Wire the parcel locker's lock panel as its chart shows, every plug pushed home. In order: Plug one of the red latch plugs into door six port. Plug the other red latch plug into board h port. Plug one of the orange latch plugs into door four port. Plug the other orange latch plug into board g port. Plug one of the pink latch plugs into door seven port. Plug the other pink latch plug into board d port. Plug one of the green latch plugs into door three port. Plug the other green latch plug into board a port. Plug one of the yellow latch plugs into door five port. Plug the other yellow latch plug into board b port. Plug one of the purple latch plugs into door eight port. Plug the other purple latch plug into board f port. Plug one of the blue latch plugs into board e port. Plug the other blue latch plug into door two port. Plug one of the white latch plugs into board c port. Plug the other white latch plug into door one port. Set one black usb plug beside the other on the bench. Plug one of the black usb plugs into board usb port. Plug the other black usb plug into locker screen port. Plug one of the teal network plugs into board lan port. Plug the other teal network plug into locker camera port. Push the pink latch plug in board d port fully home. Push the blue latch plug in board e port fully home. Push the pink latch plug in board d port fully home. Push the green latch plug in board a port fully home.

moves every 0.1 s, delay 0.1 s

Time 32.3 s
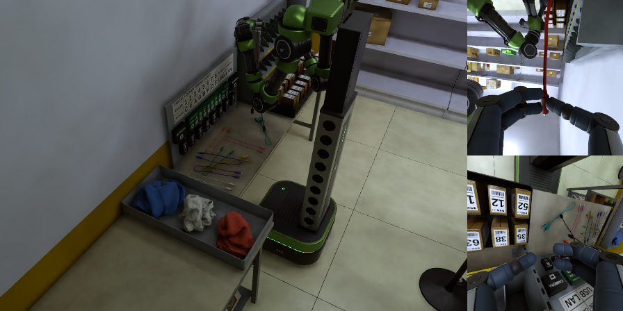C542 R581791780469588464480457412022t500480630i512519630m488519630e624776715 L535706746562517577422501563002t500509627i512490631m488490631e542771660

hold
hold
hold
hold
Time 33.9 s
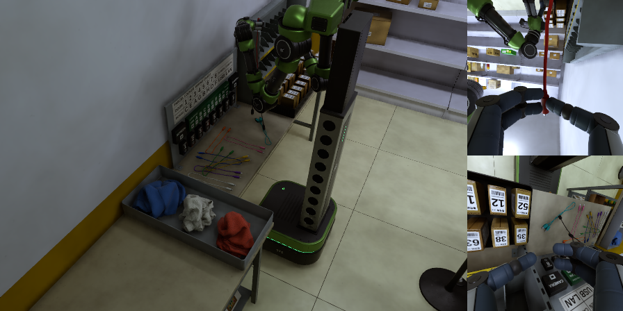C542 R581791780469588464480457412022t500480630i512519630m488519630e624776715 L535706746562517577422501563002t500509627i512490631m488490631e542771660

hold
hold
hold
hold
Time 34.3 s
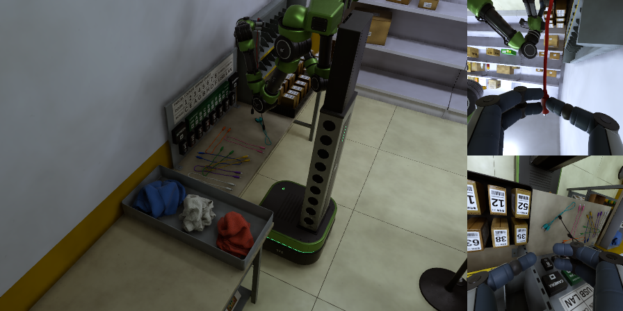C542 R581791780469588464480457412022t500480630i512519630m488519630e624776715 L535706746562517577422501563002t500509627i512490631m488490631e542771660

hold
hold
hold
hold
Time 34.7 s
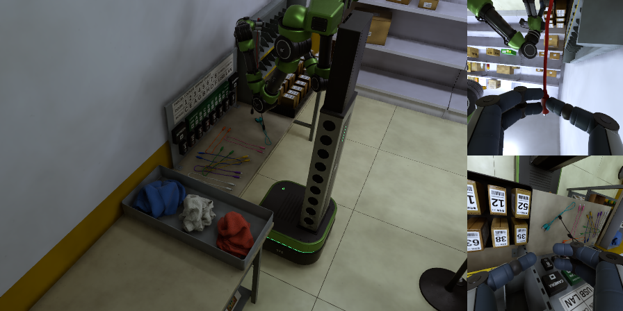C542 R581791780469588464480457412022t500480630i512519630m488519630e624776715 L535706746562517577422501563002t500509627i512490631m488490631e542771660

hold
hold
hold
hold
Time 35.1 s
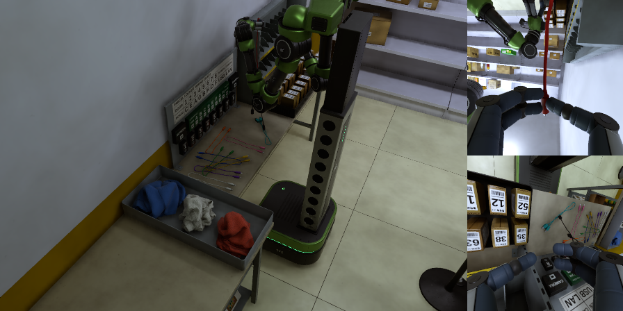C542 R581791780469588464480457412022t500480630i512519630m488519630e624776715 L535706746562517577422501563002t500509627i512490631m488490631e542771660

hold
hold
hold
R495496506503500503500
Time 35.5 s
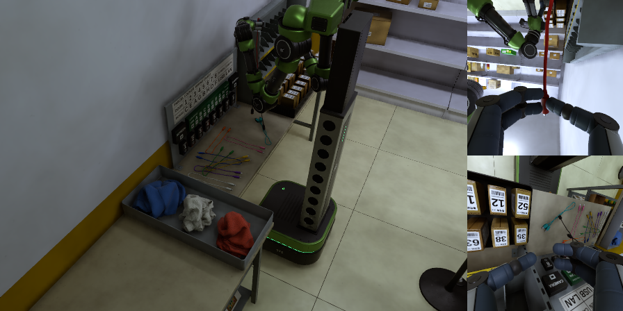C542 R581791780469588464480457412022t500480630i512519630m488519630e624776715 L535706746562517577422501563002t500509627i512490631m488490631e542771660

R489492513506500506500
R483488521508501509500
R479486525510501510500
R478486527511501511500
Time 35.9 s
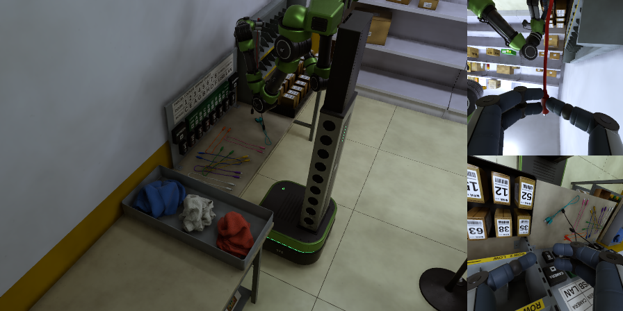C542 R575787787461588472483463409022t500480630i512519630m488519630e623777718 L535706746562517577422501563002t500509627i512490631m488490631e542771660

R478486526511501511500
R481488522510501510500
R485490517508501508500
R491493510
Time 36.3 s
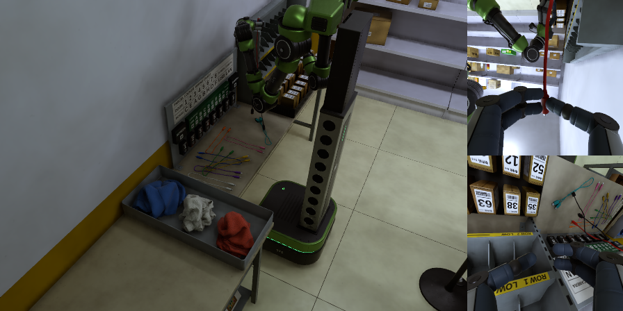C542 R569784795452586481486471405022t500480630i512519630m488519630e622777721 L535706746562517577422501563002t500509627i512490631m488490631e542771660

hold
hold
hold
hold
R498505491498503501500t500497500i500503500m500503500
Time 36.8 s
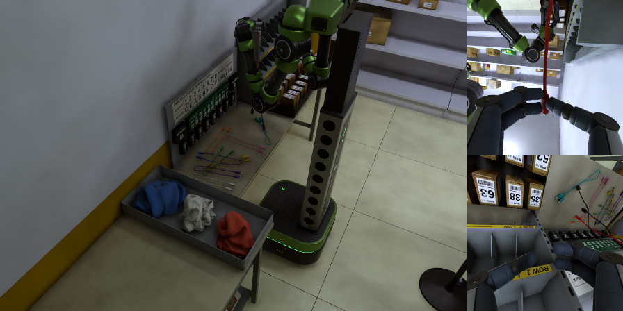C542 R568783796451585483486472405022t500480630i512519630m488519630e622777722 L535706746562517577422501563002t500509627i512490631m488490631e542771660

R495512481495508501500
R492520468492515500500t500498500
R487527460490521500500
R474536462491527500500
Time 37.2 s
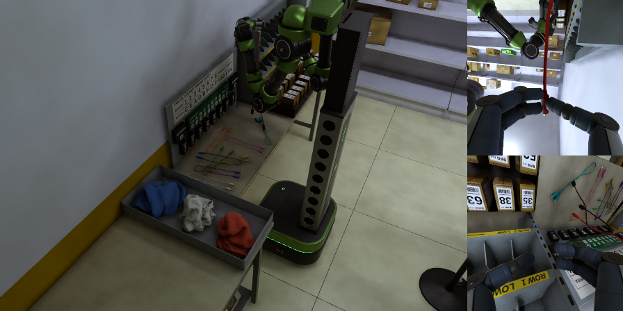C542 R565789788448584483473465410027t500477630i512522630m488522630e627776714 L535706746562517577422501563002t500509627i512490631m488490631e542771660

R465542467494529500500
R476535461497526500500 L500499499
R494525452501520501500
R503519447505515503500
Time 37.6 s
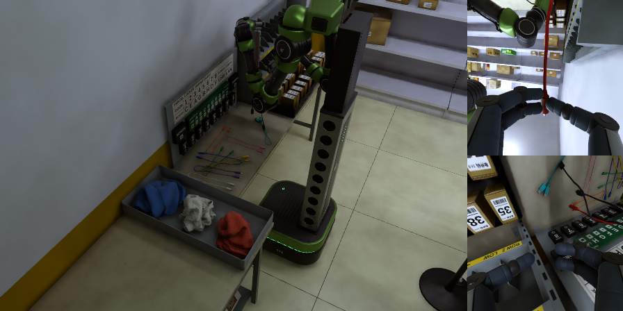C542 R557801775445583495448461424028t500477630i512522630m488522630e642773711 L535706746562517577422501563002t500509627i512490631m488490631e542771660

R503519448509511504500 L502499498
R498522450511508506500
R494525453513502509500
R490527455514497512500
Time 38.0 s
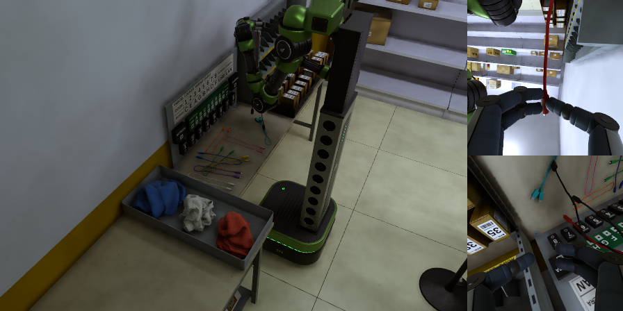C542 R557808759441580510442467425028t500477630i512522630m488522630e663766721 L535706746562517577422500563002t500509627i512490631m488490631e542771660

R488529455514493513500
R488529454513490515500
R488528455512488515500
R490525460509488513500
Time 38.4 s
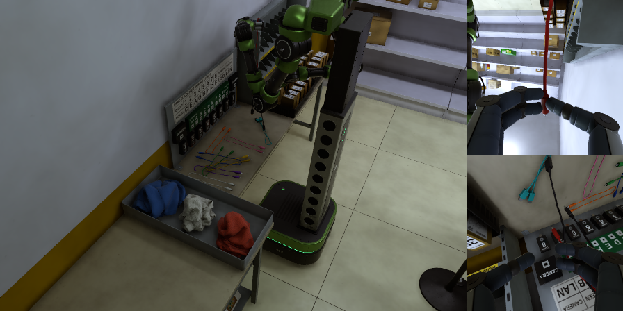C542 R552817745428568516454472416028t500477630i512522630m488522630e666763747 L535706746562517577422501563002t500509627i512490631m488490631e542771660

R493519468506489510500
R496512480503493506500
hold
hold
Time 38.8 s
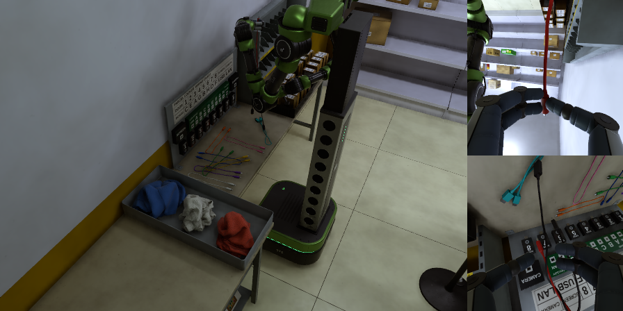C542 R550822737421560513464473411028t500477630i512522630m488522630e660764756 L535706746562517577422501563002t500509627i512490631m488490631e542771660

hold
hold
R500500499
R495503500
R489507501
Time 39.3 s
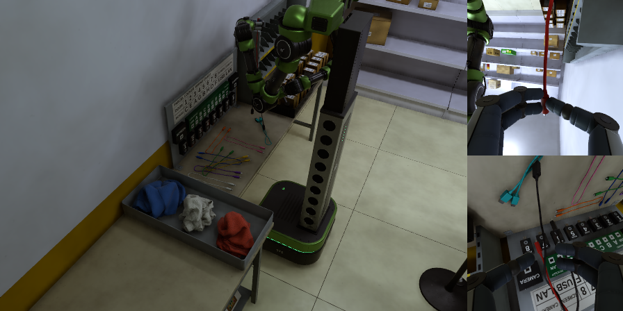C542 R549823737421560512465473410028t500477630i512522630m488522630e660764756 L535706746562517577422501563002t500509627i512490631m488490631e542771660

R485511501
R484512502
R484512502
R485511501
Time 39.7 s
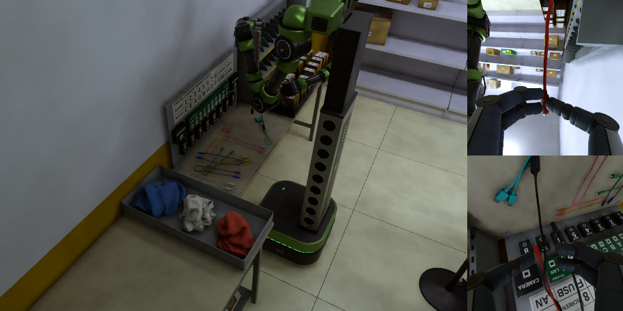C542 R544827738421560512465473410028t500477630i512522630m488522630e658767750 L535706746562517577422501563002t500509627i512490631m488490631e542771660

R488510501
R490507500
R494504500
hold
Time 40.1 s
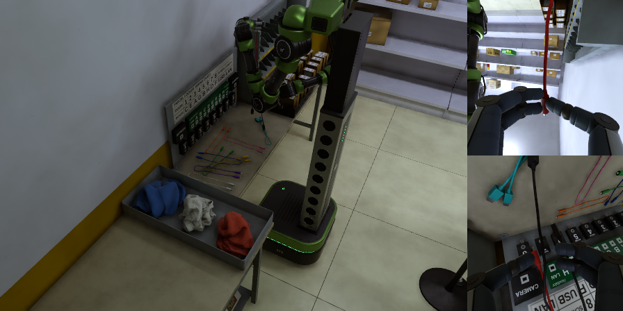C542 R541830738421560512465473410028t500477630i512522630m488522630e655769747 L535706746562517577422501563002t500509627i512490631m488490631e542771660

hold
hold
Rt500504500i500496500m500496500
Rt500505500i500495500m500495500
Rt500505500
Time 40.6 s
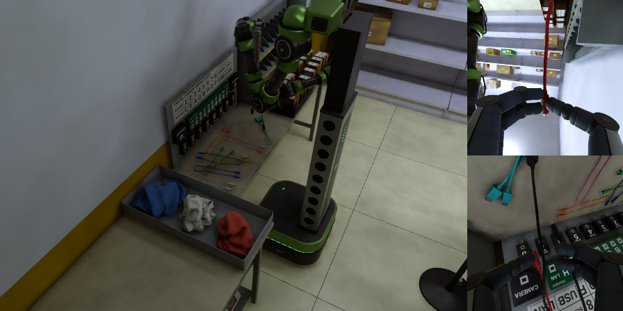C542 R540830738421560512465473410022t500480630i512519630m488519630e655769747 L535706746562517577422501563002t500509627i512490631m488490631e542771660

Rt500505500i500495500m500495500
Rt500505500i500495500m500495500
Rt500505500i500495500m500495500
Rt500505500i500495500m500495500
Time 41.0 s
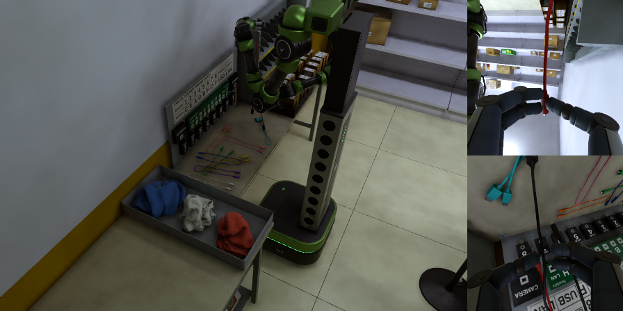C542 R540830738421560512465473410011t500486630i512514630m488514630e655769747 L535706746562517577422501563002t500509627i512490631m488490631e542771660

Rt500505500i500495500m500495500
Rt500505500i500495500m500495500
Rt500505500i500495500m500495500
Rt500505500i500495500m500495500
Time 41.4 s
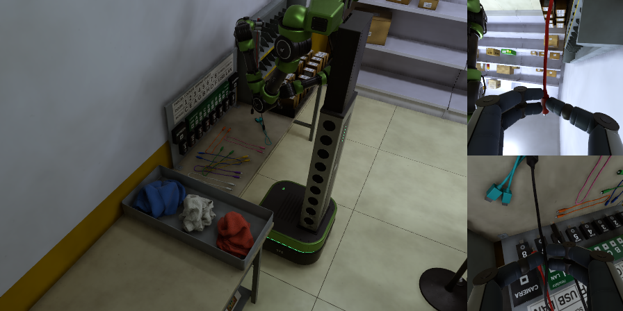C542 R540830738421560512465473410001t500491630i512509631m488508631e655769747 L535706746562517577422501563002t500509627i512490631m488490631e542771660

Rt500505500i500495500m500495500
Rt500501499i500494500m500495500
Ri500494499m500494499
Rt500503498i500498499m500496499
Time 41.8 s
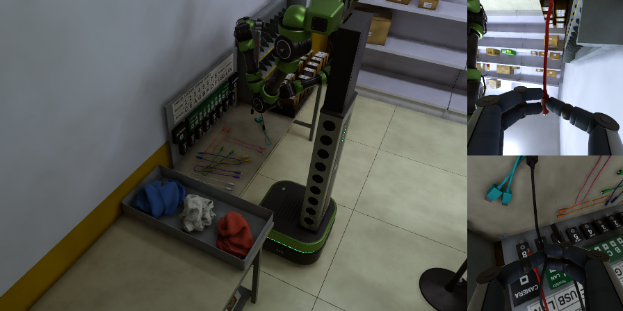C542 R540830738421560512465473410000t500490631i512505632m488505632e655769747 L535706746562517577422501563002t500509627i512490631m488490631e542771660

Rt500509495i500496497m500496497
Rt500513492i500493495m500494495
Rt500515489i500490493m500491493
Rt500514490
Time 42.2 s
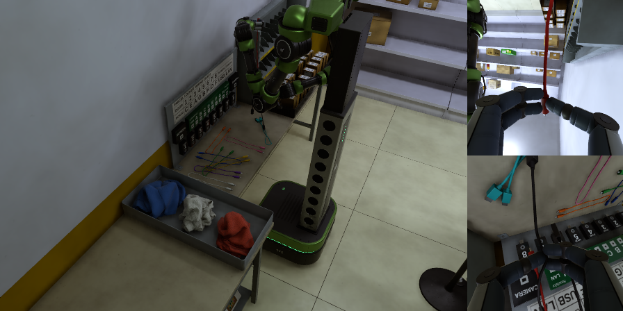C542 R540830738421560512465473410000t500494629i512505630m488504630e655769747 L535706746562517577422501563002t500509627i512490631m488490631e542771660

hold
hold
hold
R501501500
